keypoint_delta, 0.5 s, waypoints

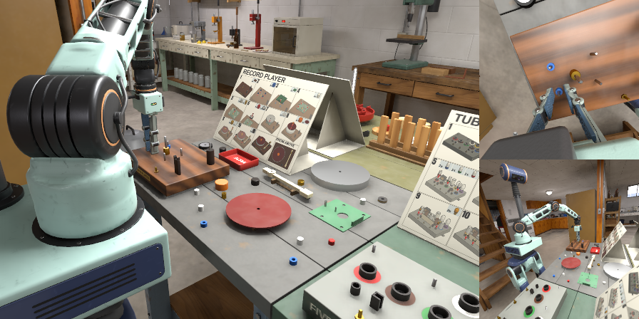R -288 426 1077, 0 100 0, 61 0 -79, 28. Base. Camera 487, 0 40 92, 100 0 0

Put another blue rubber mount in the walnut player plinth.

R510458481497500504503500497 B500500500
